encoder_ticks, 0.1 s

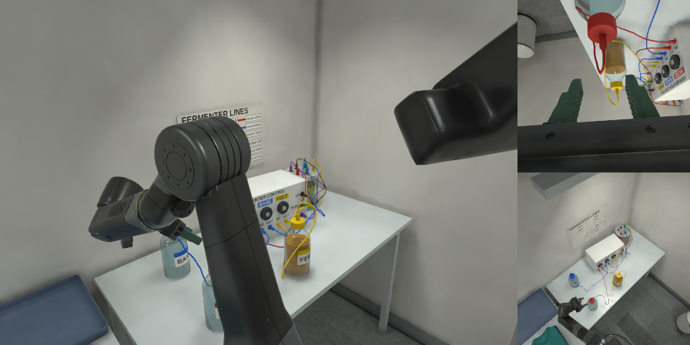R joints -11 27 88 -42 83 -61, 521 -108 1101, -7 -69 -72, 100 -9 0, 49. Torso joints 430. Base. Camera -147 254 1537, 69 -64 -33, -68 -73 -3
1918,2354,3045,1568,2998,1351,49,430,0,0,2048

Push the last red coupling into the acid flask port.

1915,2352,3041,1569,3005,1350,49,430,0,0,2048
